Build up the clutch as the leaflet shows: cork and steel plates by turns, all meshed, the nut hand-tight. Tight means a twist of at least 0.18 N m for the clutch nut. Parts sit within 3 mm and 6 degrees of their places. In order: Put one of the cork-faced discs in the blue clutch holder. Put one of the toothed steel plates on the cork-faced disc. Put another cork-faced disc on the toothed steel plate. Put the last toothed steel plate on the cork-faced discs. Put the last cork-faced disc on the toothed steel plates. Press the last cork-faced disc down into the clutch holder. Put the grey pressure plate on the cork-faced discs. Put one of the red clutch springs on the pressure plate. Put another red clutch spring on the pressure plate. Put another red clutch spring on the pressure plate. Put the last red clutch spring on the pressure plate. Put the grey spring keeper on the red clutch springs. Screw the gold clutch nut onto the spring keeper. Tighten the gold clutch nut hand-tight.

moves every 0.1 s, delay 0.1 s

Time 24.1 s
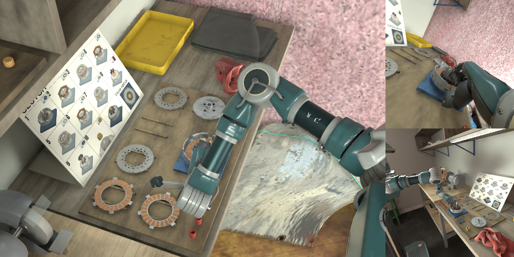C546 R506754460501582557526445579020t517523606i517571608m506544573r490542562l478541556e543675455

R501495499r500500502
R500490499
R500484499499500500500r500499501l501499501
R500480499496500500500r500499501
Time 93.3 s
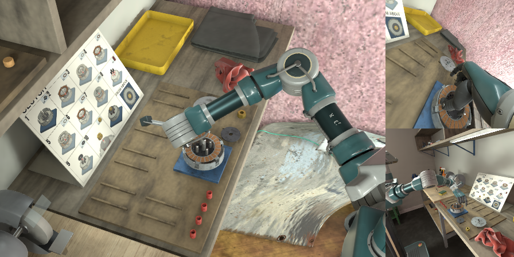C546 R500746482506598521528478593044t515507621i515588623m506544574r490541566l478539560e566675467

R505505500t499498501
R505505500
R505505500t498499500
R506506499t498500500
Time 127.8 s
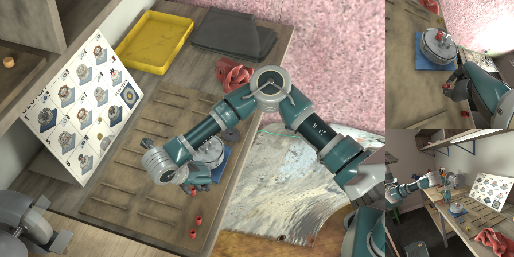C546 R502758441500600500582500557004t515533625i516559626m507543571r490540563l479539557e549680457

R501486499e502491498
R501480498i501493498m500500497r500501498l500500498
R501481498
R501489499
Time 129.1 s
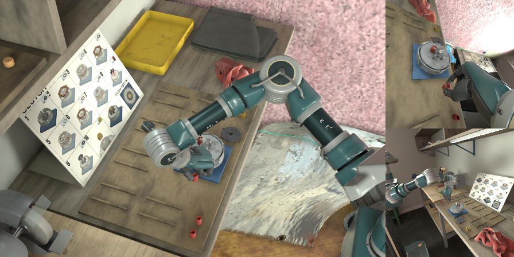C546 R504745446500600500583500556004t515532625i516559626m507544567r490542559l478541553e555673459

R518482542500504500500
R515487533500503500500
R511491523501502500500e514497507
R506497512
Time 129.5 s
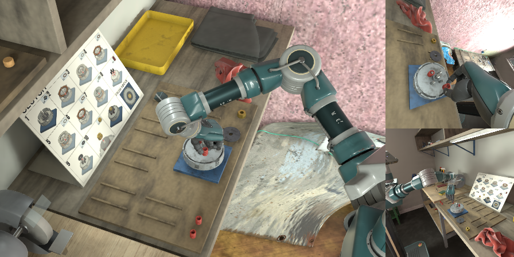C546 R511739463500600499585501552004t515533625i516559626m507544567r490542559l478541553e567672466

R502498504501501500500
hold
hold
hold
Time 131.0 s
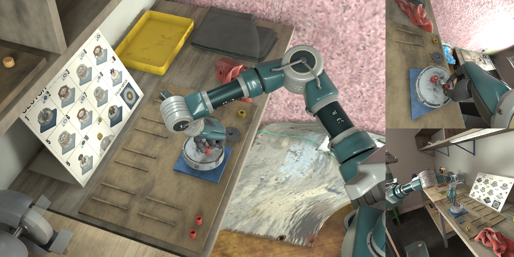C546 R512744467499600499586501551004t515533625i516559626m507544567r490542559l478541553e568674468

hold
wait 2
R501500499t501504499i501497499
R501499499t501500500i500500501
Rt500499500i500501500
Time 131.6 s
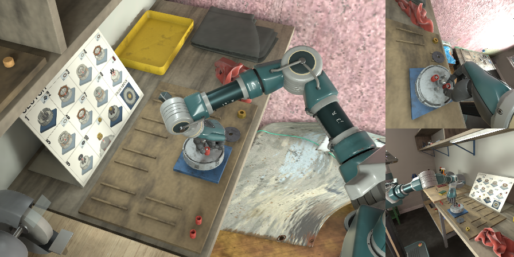C546 R512745467499600499586501551004t515532625i516559626m507544567r490542559l478541553e568674468

R501498498t500498500i500501500
R500492497500499500500t500498500i500502499
R500487493500497500500t500497500i500503500
R499488484500491500500t500493500i499509500m500500502r500500502l500500502
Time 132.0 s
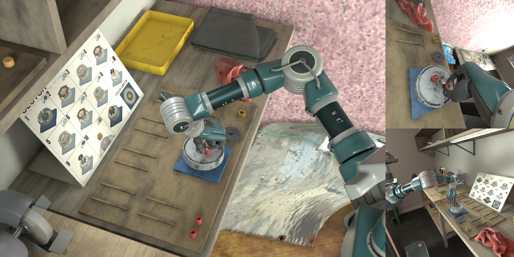C546 R512744467499600499586501551007t515530625i516561626m507544566r490542559l478541553e568674468

R498494474500485500500i499509500r500499505
R496499469500482500500i500506499
R496502469501481500500i500502499m500500502r500499505l501498503
R497504469500481500500r500500502l501498503e492495493
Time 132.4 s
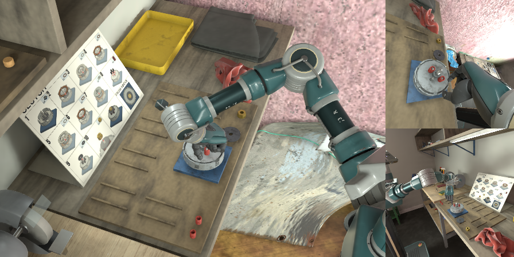C546 R511741457499600499573501568018t515524625i515570626m507544568r490541563l478541555e566671466

R497505469500481500500m499500505r500500502e491494492
R497504469500481500500m499500505r500500501l500500502
R496504468500481500500m500499503
R497505468500481500500m500500502
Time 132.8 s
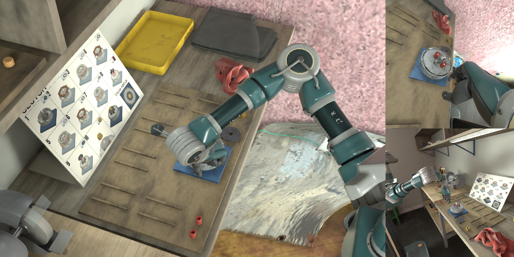C546 R510743446499600499556501583018t515523625i515570625m506543573r490540566l479539558e563669463

R497505469500482500500
R497504469500481500500
R496504469500481500500
R496504468500481500500
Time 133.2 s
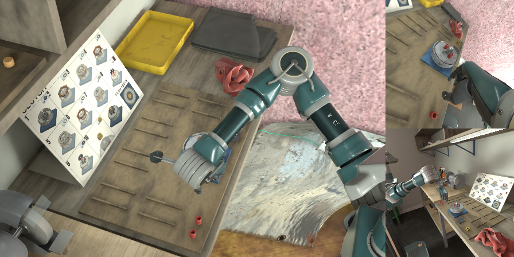C546 R508745434500600500532501595018t515523625i515570625m506543574r490540566l478539559e559668459

R497505469500482500500
R497508470500481500500e488498489
R497512473500482500500
R498516481500486500500
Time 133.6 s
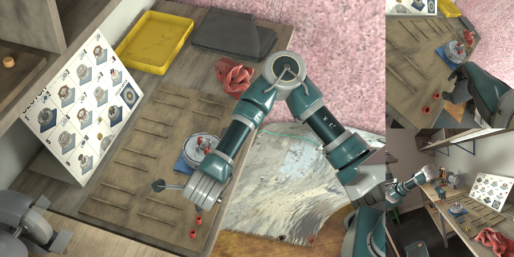C546 R507747422500600500506500600018t515523625i515570625m506543574r490540566l478539559e553668455

R500519489499491500500
R500513495499495500500
R501505498
hold
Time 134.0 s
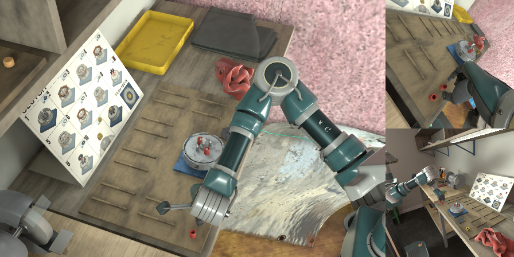C546 R506754417500600499491501600018t515523625i515570625m506543574r490540566l478539559e550670453

hold
hold
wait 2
R500506499501500501500t500503499
R500511499t501510498i501492499m500500499r500500499
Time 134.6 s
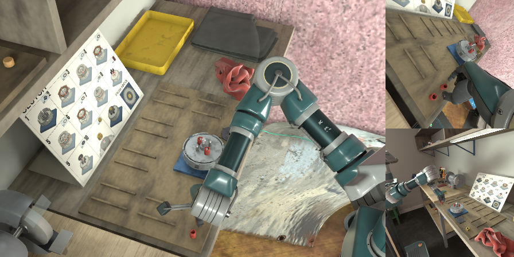C546 R506754417500600499491501600018t515523625i515570625m506543574r490540566l478539559e550670453

R501514499501500500500t500502500i500499500m500501500r500499500
R501511499t500507499i500493499m500500499r500500499
R501506499t499496501i499502501m500500501r500500501
hold
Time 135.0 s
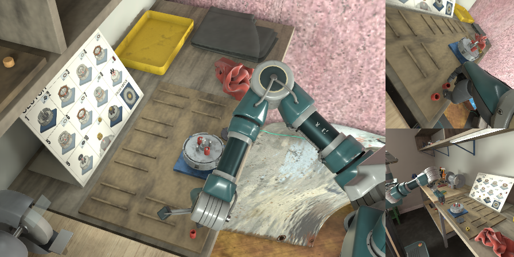C546 R506758417500600500491500600012t516529624i516567625m506543574r490540566l478539559e548673452

hold
Ri500501500
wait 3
Rt500506500i500494500
hold
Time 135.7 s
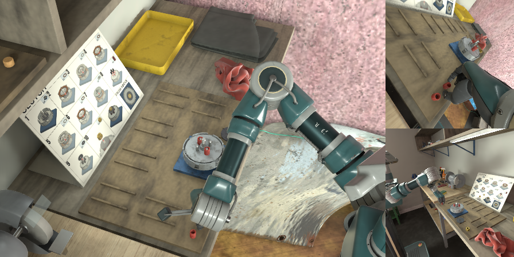C546 R506759417500600500491500600015t515526625i515568626m506543575r490540566l478539559e548673452

Rt500506500i500494500
Rt500505500i500494500
Rt500505500i500494500
Rt500505500
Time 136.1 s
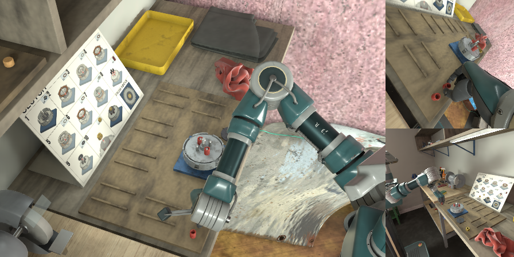C546 R506759417500600500491500600005t515532625i515561626m506543575r490540566l478539559e548673452

Rt501503499i501495498m500500499r500500499
Rt501506498i502493497m500500497r500500497l501500498
R500497499i501493497
R500492499t500509497i501492498m500500497r500500497l501500497
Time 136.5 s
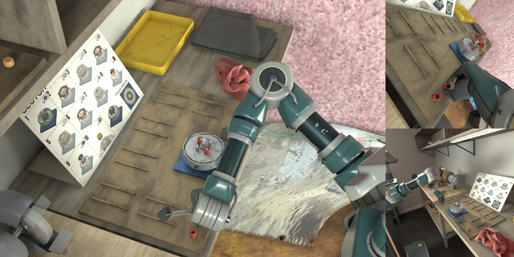C546 R506759417500600500491500600004t515533625i516559625m506543573r490540565l479539558e548673452

R500486499m500500497r500500497
R501480499t500508498m500500497r500500497l500500498
R501482498
R501490498t501508499i501491498m500500497r500501498l500501498
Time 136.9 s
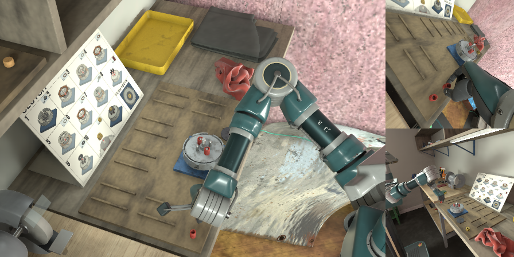C546 R506753417500600500491500600003t514533624i516559626m506543569r490540561l479539555e549671453

hold
R500499499
Rt502509498m500501499r500501499
R501499501
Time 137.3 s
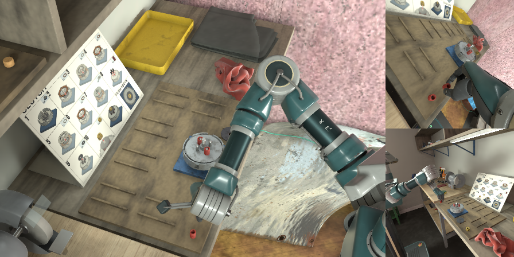C546 R506752417500600500491500600003t514533625i516559626m506544567r490541560l479540554e550669453

R501496510500498500500
R500493521500496500500
R500489535500494500500e530495521
R499487544500493501500
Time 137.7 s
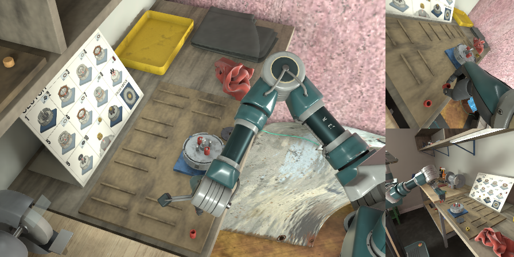C546 R506749425500600500486500599004t515533625i516559626m506545567r490541559l479540554e557669458

R499484550500492501500
R499484552501491500500
R499483553501490500500e546512526
R499483553501491501500e546519525
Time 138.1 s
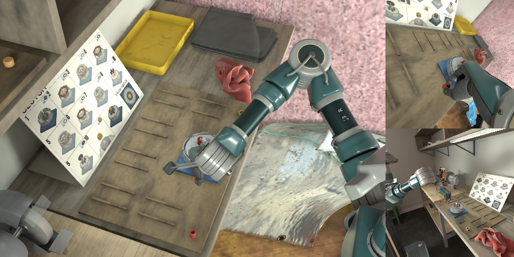C546 R505743446500600500474500597004t515533625i516559626m506545567r490541559l479540554e575670469

R500484551500491501500
R500486547500492500500
R499490536501493500500e525514510
R499495524501495501500e516516508
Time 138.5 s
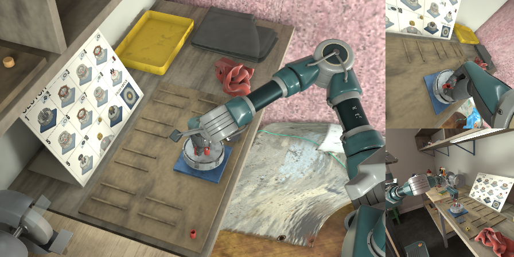C546 R505738464500600499465500594004t515533625i516559626m506545567r490541559l479540554e587675475

R500499512e509512505
hold
hold
hold
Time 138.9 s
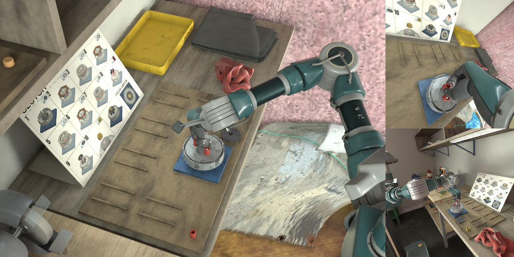C546 R504738469499600500461500592004t515533625i516559626m506545567r490541559l479540554e591679477

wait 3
R502501500
R502503500
R502505500500500499500
R501506499
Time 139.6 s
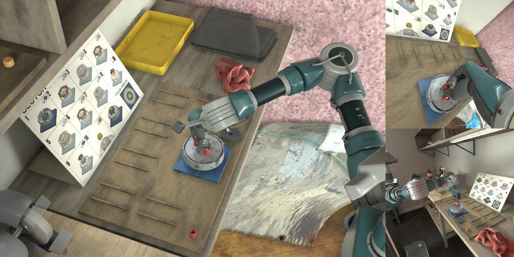C546 R505738469499600500462499592004t515533625i516559626m506545567r490541559l479540554e592680477

R501509499
R501511499
R501511499
R501509498
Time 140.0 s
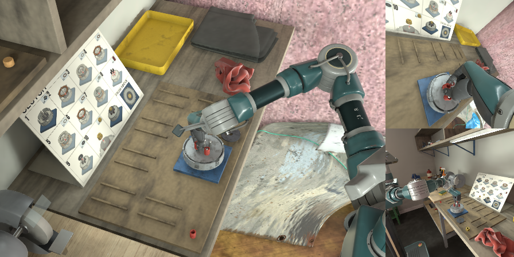C546 R505742469500600500462500592004t515533625i516559626m506545567r490541559l479540554e591681477

hold
hold
R500499499
hold
hold
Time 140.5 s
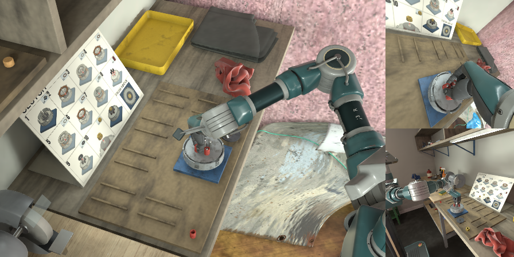C546 R505744469500600500462500592004t515533625i516559626m506545567r490541559l479540554e591681477

Rt501504499i501496499
R501498499t499500500i500499500
Rt500499500i500501500
R501496498t500498500i500502500
R500492496i500502500
R500487492t500497500i499503500
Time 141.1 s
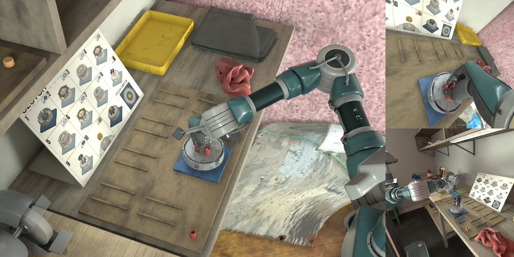C546 R505744469500600500462500592007t515531626i516561627m506545567r490541559l479540554e591681477

R500489480t500494499i499507499m500500502r500500502l500500502
R499494467499499500500t500492499i499509499m500501503r500498503l500499504
R498500454t500495499i500508498m500501503r500498503
R498505448500499500500i500504500m500500502r500499503l500499504e471489490
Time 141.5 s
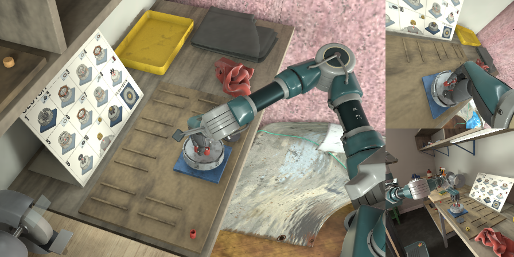C546 R504740460499600499461500592017t515525625i515568626m507545569r490540562l478540556e586678476

R498507445m500500502l500500502e466488487
R498507444500499500500i500499500m500500502r500500502e464491485
R498507444r500500502l501500501e462493482
R498507445500499500500m500500502e460493479
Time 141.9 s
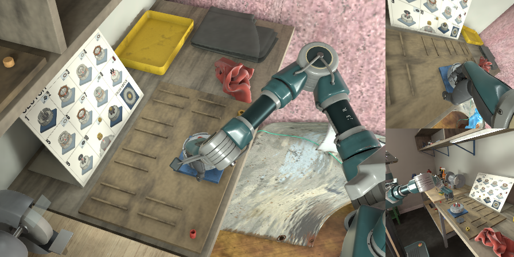C546 R504743439499600500460500592019t515523624i515571625m507545571r490540564l478539559e571674469

R498507444500498500500e459494475
R498507445m500499501e459496473
R499510449m500499501
R499512456
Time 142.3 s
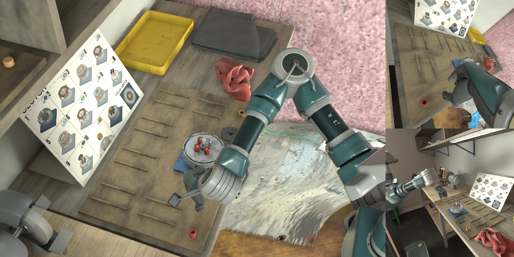C546 R503746417499600500458500591019t515523624i515570625m507545573r490540566l479539560e554672458

R500518470499499499500m500499501
R500519484
R501514495
hold
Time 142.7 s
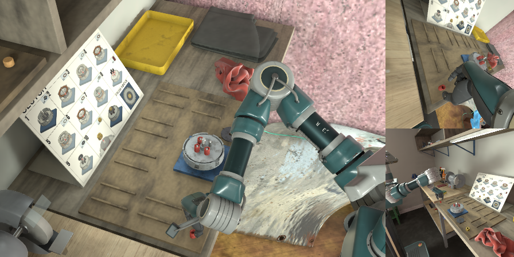C546 R503752407500600499458501591018t515523624i515570625m507544574r490540566l479539560e547675453

hold
hold
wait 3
R500506499501500500500t500501500
R500511499t501511498i501491498m500500499r500501499l500500499
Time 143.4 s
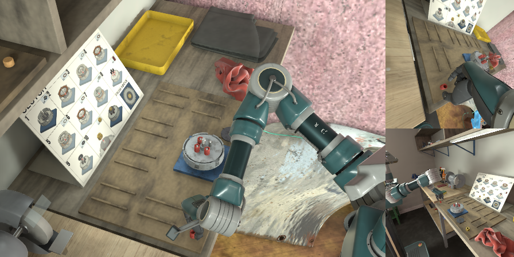C546 R503754407500600499458501591018t515523624i515570625m507543574r490540566l479539560e547676453

R500514499501500500500t500502500i500499500m500500501r500500501l499500500
R500511499t501509498i501492498m499500500r500501500l500500499
Rt502518494i503483495m500500497r500501498l500500498
R500502499t500501500i500499500m499500500r499500500l501500500
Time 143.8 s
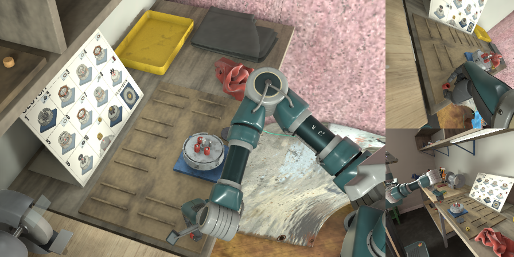C546 R502758407500600500458500591011t515529624i516566624m507543574r490540566l478539559e545678452

Rt499492502i498507502m500500501r500500501
Rt499489502i497509502
Rr500500501
Rt500498500i500501500
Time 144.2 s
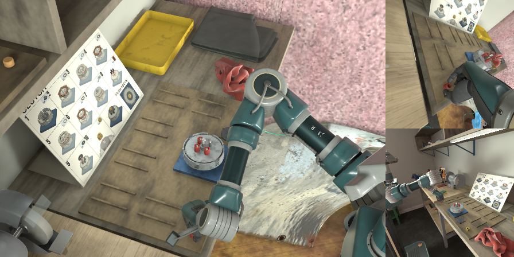C546 R502759407500600500458500591015t515526624i515568625m506543574r490541566l479539559e545679452

hold
Rt500506500i500495500
Ri500496500
Ri500496500
Rt500504500i500495500
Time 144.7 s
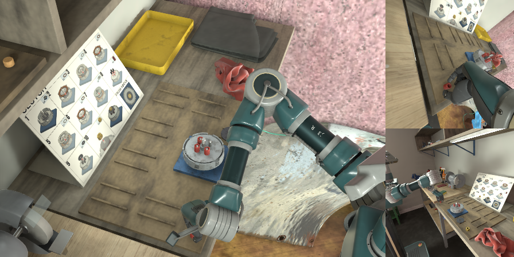C546 R502759407500600500458500591011t515528624i515566625m506543574r490540566l479539559e545679452

Rt500504500i500495500
Ri500495500
Rt500504500i501494500
Rt500502499i500496499
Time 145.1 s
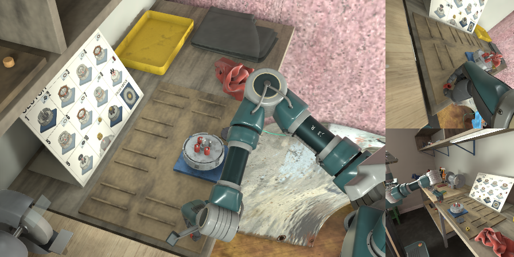C546 R502759407500600500458500591005t515532624i515561626m506543574r490540566l479539559e545679452

Rt501504498i501496498m500500498r500500498l500501498
Rt501507498i501494498m500500497r500500497l500500498
R501499499l500500497
Rm500500497r500500497l500500498
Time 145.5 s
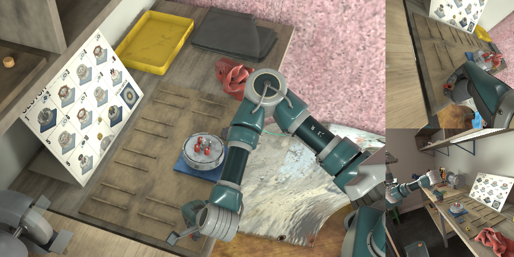C546 R502759407500600500458500591004t515532624i516560625m506544573r490540565l479539558e545679452

R501496498
R501491498
R501485498i501493498m500500498r500501498l500501499
R501480499
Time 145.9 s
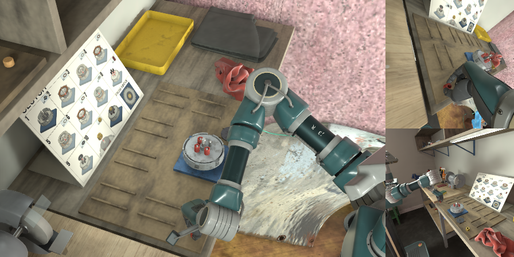C546 R502757407500600500458500591004t515533624i516560626m506544570r490540562l479540556e546677452

R501482499
hold
hold
R500500499
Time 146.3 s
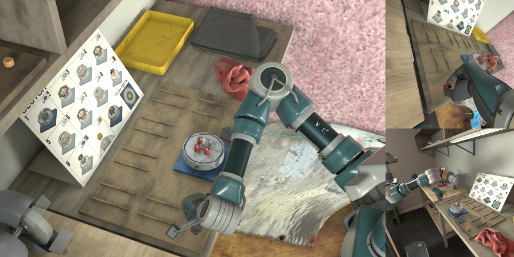C546 R503751407500600500458500591004t515533624i516560626m506544568r490541560l478540555e547674453

hold
R501499500
R503496509
R505493520
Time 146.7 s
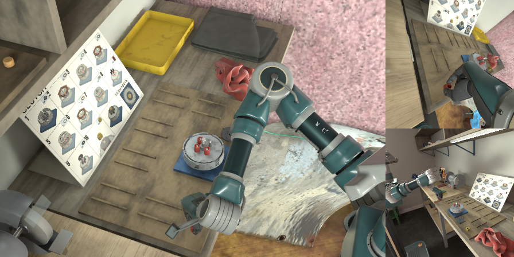C546 R503751408500600500458500591004t515533624i516560626m506544568r490541560l478540555e548674454

R507489534500501500500e531494523
R508486543
R509483549
R510483551500501500500
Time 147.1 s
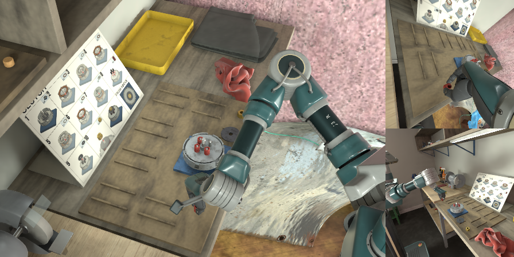C546 R505747422500600500458500591004t515533624i516560626m506544568r490541560l478540555e558673461

R509483552
R509483552501502500500
R510482553
R510482553e547508515
